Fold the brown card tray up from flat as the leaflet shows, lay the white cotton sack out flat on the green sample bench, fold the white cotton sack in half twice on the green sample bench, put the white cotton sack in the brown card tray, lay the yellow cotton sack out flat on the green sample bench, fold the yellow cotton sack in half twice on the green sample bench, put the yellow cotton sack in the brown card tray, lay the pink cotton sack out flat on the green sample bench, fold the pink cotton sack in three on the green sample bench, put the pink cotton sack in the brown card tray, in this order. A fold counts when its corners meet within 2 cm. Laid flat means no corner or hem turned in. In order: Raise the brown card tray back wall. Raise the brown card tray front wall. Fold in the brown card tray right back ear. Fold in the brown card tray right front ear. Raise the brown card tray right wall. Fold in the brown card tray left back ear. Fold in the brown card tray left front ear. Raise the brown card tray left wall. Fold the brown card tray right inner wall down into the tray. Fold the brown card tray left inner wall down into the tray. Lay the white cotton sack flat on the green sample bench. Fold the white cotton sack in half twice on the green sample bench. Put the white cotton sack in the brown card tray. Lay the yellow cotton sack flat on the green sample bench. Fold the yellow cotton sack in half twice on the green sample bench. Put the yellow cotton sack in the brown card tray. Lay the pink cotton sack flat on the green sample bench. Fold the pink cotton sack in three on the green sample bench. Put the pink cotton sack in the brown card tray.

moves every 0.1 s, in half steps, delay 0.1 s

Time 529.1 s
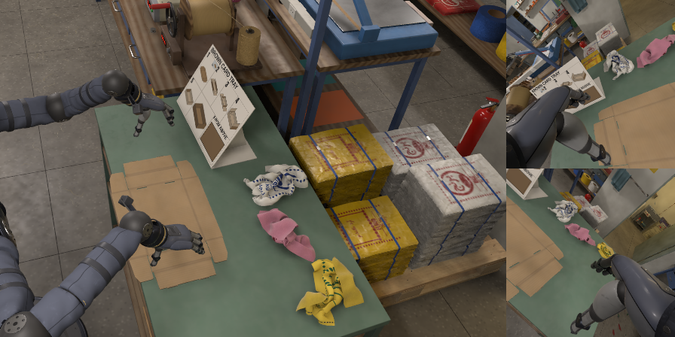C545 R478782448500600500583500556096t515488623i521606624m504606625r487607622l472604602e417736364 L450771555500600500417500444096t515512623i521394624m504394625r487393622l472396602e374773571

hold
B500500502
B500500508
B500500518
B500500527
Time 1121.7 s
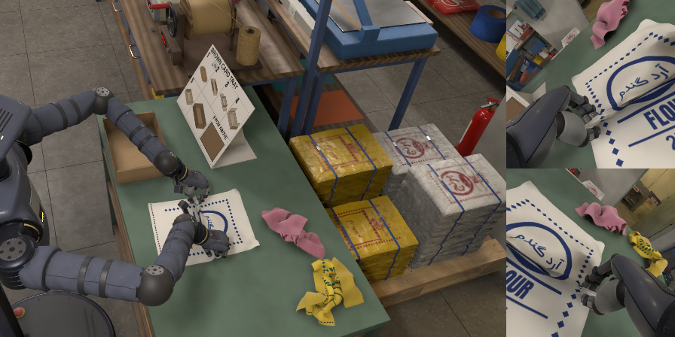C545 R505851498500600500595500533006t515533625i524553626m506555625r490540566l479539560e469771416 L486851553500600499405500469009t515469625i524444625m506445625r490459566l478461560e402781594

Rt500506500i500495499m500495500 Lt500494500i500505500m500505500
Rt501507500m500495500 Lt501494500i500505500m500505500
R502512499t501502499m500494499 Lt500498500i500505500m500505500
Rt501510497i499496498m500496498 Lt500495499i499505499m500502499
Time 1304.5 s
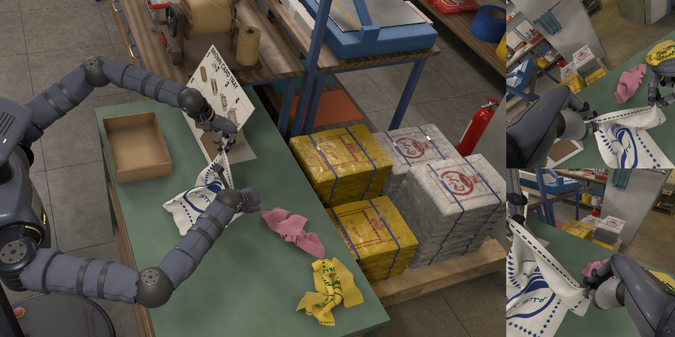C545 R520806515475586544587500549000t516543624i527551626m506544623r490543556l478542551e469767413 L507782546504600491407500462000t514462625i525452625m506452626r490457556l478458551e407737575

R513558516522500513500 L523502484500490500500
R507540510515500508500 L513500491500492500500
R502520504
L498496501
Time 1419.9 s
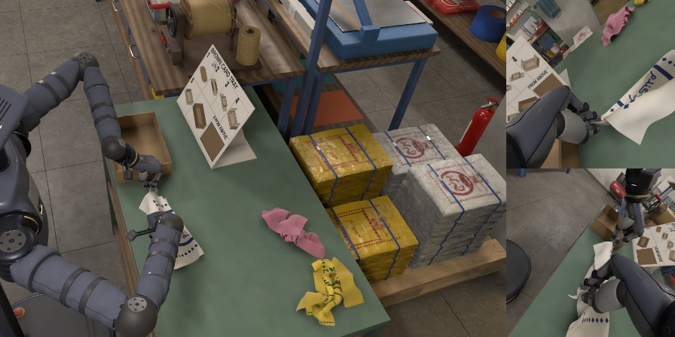C545 R459827492499600503463497593000t515534625i525548625m506549626r490543556l478542551e462764392 L449826545502600501408502461000t515464624i524453625m505460621r490457556l478458551e388754604

R500456500e500456500 L500456500e502456499
R502454499e501454502 L498456501e500454500
R500456500e501454502 L498456501e500456500
R499456498e500454500 L500454500e500456500
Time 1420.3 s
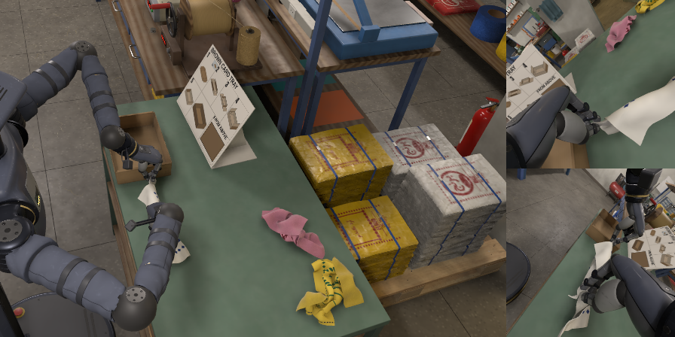C545 R459816492499600503463497593000t515534625i525548625m506549626r490543556l478542551e462754392 L449816545502600500408502461000t515464624i524453625m505460621r490457556l478458551e388743604

R499456498e500456500 L500454500e502456499
R500456500e500456500 L500456500e502456499
R500454500e501454502 L498456501e500454500
R500454500e500454500 L498456501e500454500
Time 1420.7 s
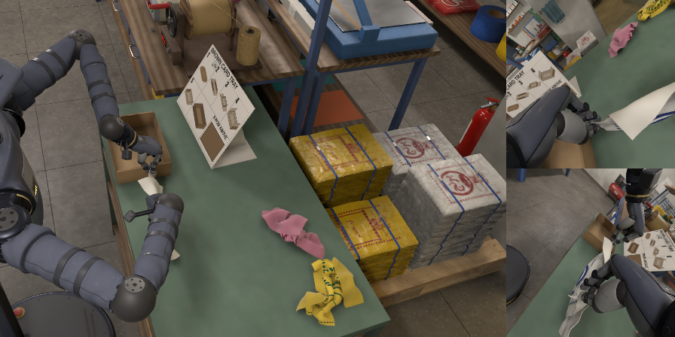C545 R459806492499600503463497593000t515534625i525548625m506549626r490543556l478542551e462744392 L449806545502600500408502461000t515464624i524453625m505460621r490457556l478458551e388733604

R500460500e500456500 L500458500e502458499
R499470498e501460502 L500470500e504464498
R501482497 L501482502
hold
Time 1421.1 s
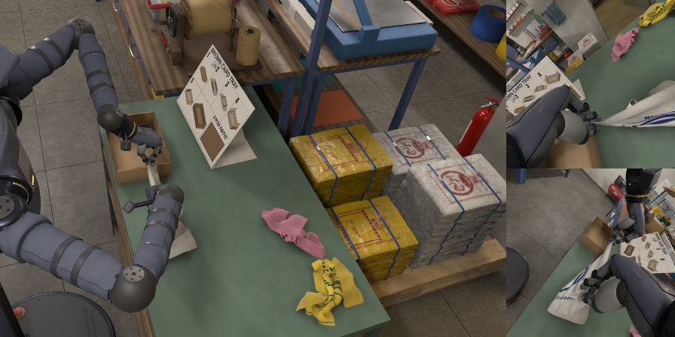C545 R459798492499600503463497593000t515534625i525548625m506549626r490543556l478542551e462734392 L449797545502600500408502461000t515464624i524453625m505460621r490457556l478458551e388724604

hold
hold
hold
hold
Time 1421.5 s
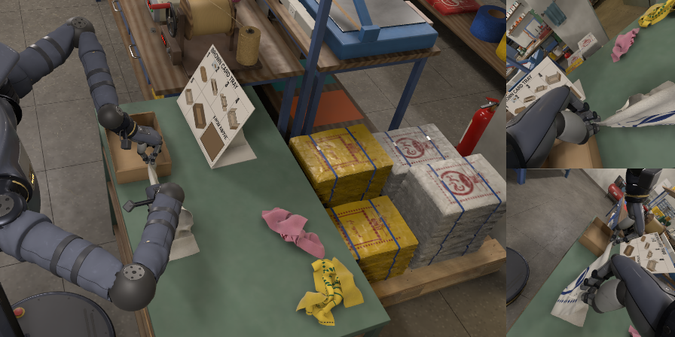C545 R459797492499600503463497593000t515534625i525548625m506549626r490543556l478542551e462733392 L449797545502600500408502461000t515464624i524453625m505460621r490457556l478458551e388724604

L498498501
R505492502499500498500 L504492503
R518476504498502496500 L514476506502500499500
R536458509500506496500 L528458511503502496500
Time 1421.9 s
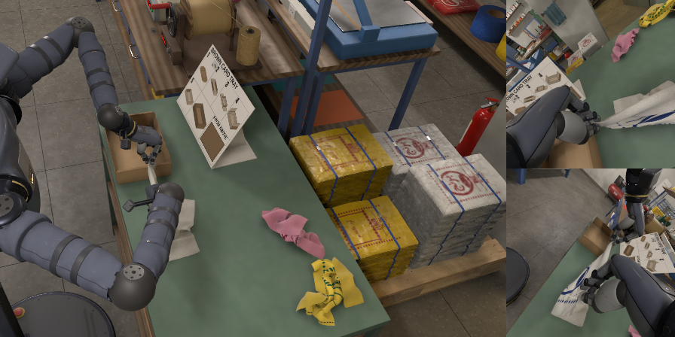C545 R459797492500600502463498593000t515534625i525548625m506549626r490543556l478542551e462733392 L449796545502600500408502461000t515464624i524453625m505460621r490457556l478458551e388723604

R554438513501510493500 L540438513504504494500
R564426515502512490500e503464510 L549424518503504492500e492460497
R567420517502512490500e505462513 L555420519503504492500e495458494
R569420516502512490500e505464518 L555420519503504492500e496462493
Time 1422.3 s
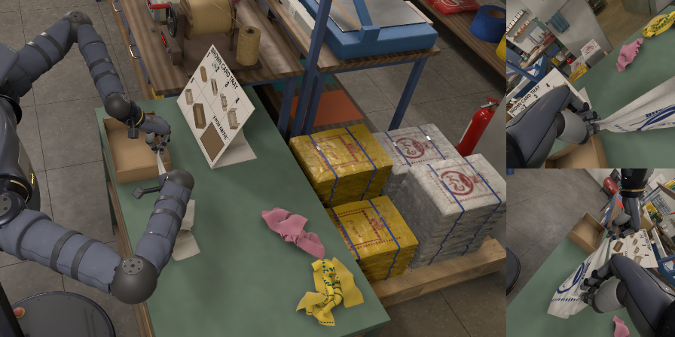C545 R470784495505600503468499595000t515535625i525548625m506549627r490543556l478542551e463728394 L457784548506600502407507463000t515464624i524453625m505460621r490457556l478458551e387717603

R571420516502512490500e505464522 L555420519503504492500
R574426518502512490500 L557424520503504492500
R581438522503512492500 L565438523504504494500
R591452523502510495500 L575452529504502494500
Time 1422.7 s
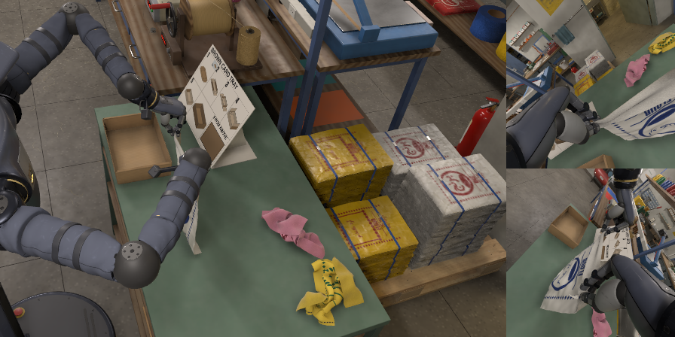C545 R485768499512599504476499597000t514535625i525548625m506550627r490543556l478542551e464721399 L470768551512599504407513466000t515464624i524453625m505460621r490457556l478458551e387710601

R599466526502508495500 L586464532502498495500e529490478
R602474529502508495500 L592472534503498496500e537492472
R603476530502508495500 L592474534504498495500e539500471
R600476530504508494500 L589474533504498494500e540502468
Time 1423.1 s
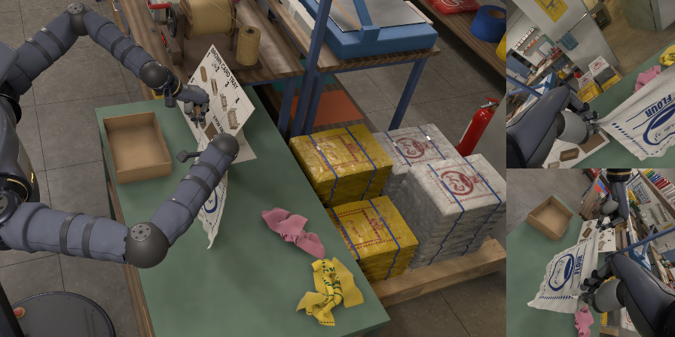C545 R502760504515599505481498598000t514535625i525548625m506550627r490543556l478542551e467719411 L485760556515599505407516466000t515464624i524452625m505460621r490457556l478458551e394708596

R600476530504508494500 L587472534502496495500
R594476526502508495500t504525490i495489495 L582474532502498495500
R575482520502506495500 L566482527502498495500
R551490512 L542488521
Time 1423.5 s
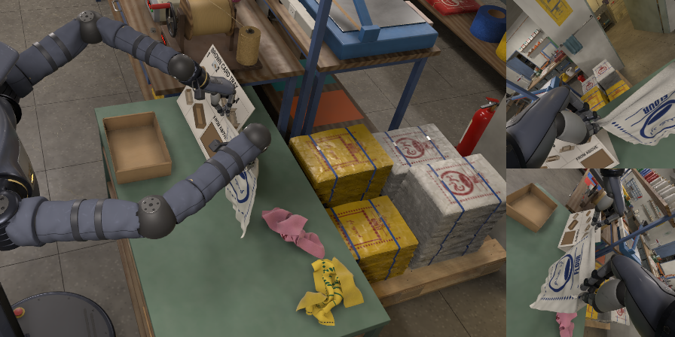C545 R526754512518598507487495599000t513535625i525548625m506550627r490543556l478542551e469719430 L507754563518598507408519465000t515464624i524452625m505460621r490457556l478458551e403709588

R526496502501504497500 L519492511
R509498495499504498500 L503494505
hold
hold
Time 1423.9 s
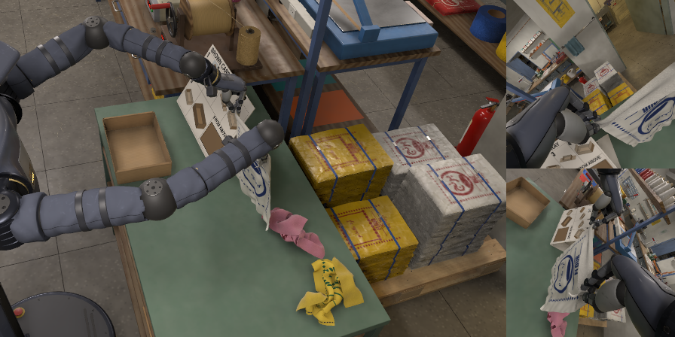C545 R533752514519598508488494599000t513536625i524548625m506550627r490543556l478542551e468719440 L513753565519598507409520465000t515464624i524452625m505460621r490457556l478458551e407710585

hold
hold
hold
hold
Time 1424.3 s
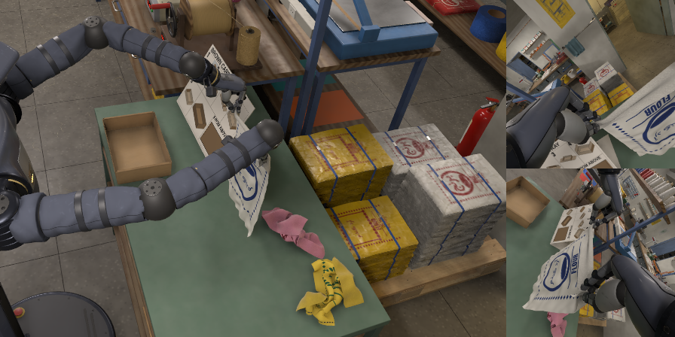C545 R533752514519598507488495599000t513536625i524548625m506550627r490543556l478542551e468719440 L513753565519598507409521465000t515464624i524452625m505460621r490457556l478458551e407710585

R502500495
hold
hold
R513504500498498496500 L509502509502500499500
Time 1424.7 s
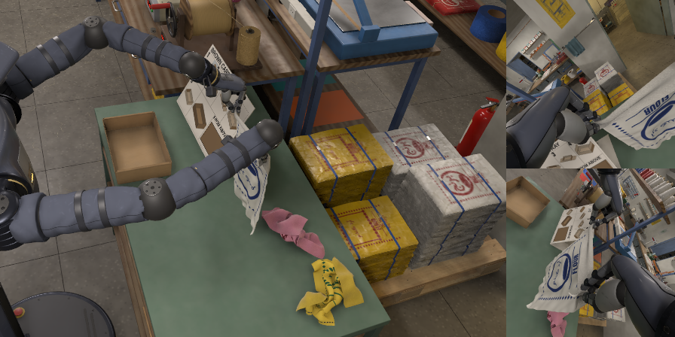C545 R532752514519598507488495599000t513536625i524548625m506550627r490543556l478542551e468719440 L513752565519598507409521465000t515464624i524452625m505460621r490457556l478458551e407710585

R525508505500496496500 L520506512503500496500
R531512509500496496500 L525510514502500495500
R524512508499496494500 L528512515502500495500
R511508503 L528510515504500494500e513506486
